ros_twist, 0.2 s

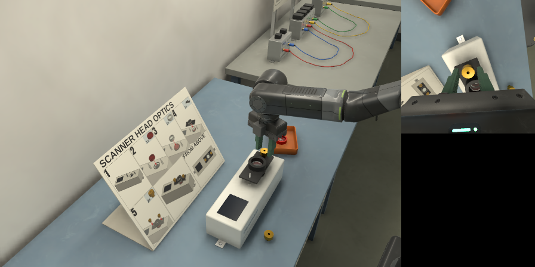R 577 25 941, -1 -1 -100, -98 19 1, 36. Base. Camera 195 796 1666, 50 -61 -62, -79 -62 -3

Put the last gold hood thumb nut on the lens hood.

twist: {linear: {x: 0.006, y: 0.002, z: 0.039}, angular: {x: 0.04, y: -0.03, z: -0.04}}
gripper: {position: 0.036}
cmd_vel: {linear: {x: 0.000, y: 0.000}, angular: {z: 0.00}}
